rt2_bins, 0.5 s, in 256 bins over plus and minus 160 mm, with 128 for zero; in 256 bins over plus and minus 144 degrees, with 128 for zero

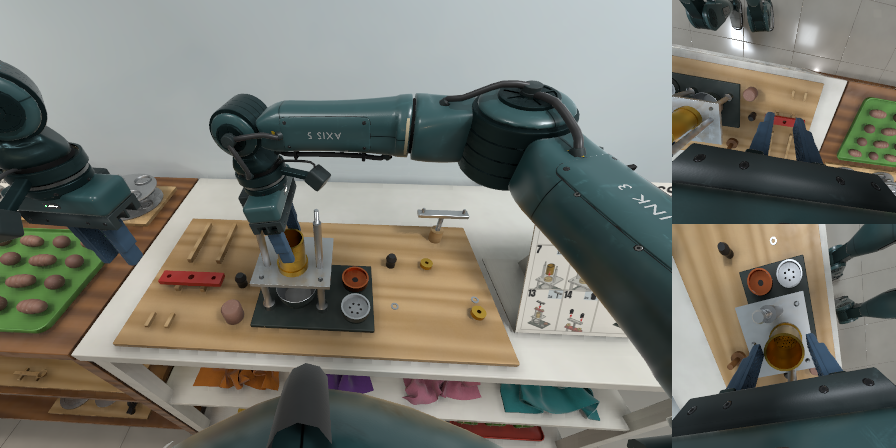R 453 41 187, -2 -18 -98, -99 14 0, 60. L 395 272 243, 1 0 -100, 19 98 0, 28. Base. Camera 112 -7 538, 73 -7 -68, -9 -100 0

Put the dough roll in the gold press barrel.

0 125 118 195 129 128 134 115 132 109 99 128 128 161 126 128 128 128
